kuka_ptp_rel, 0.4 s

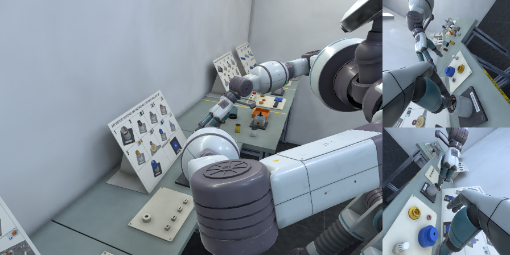R joints -40 76 44 133 76 -30 -34, 508 -378 118, 43 -7 -90, 51 85 17, 119, tips 21 -14 152, 30 130 154, 6 130 154. L joints 107 31 -108 120 44 -23 3, 554 -162 97, 43 -28 -86, 25 95 -18, 0, tips 21 -49 153, 25 -68 155, 9 -55 79. Torso joints 491. Camera 529 755 684, 5 -90 -44, -100 -6 2

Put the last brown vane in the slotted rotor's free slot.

L: PTP_REL {A1 -0.98, A2 -0.06, A3 -0.01, A4 -0.49, A5 -0.77, A6 0.17, A7 -0.17}
